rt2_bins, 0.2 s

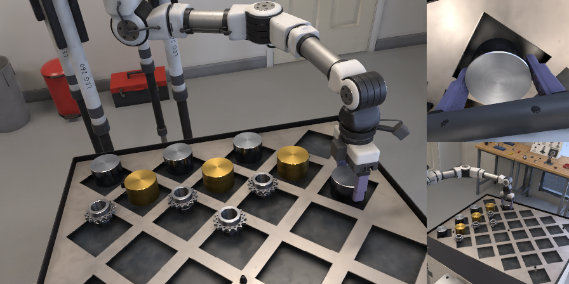R 887 178 42, 10 -5 -99, 90 -41 11, 75. Base. Camera 1230 -342 676, -66 37 -65, 55 83 -8

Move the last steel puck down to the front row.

0 126 128 140 128 128 128 105 128 128 128
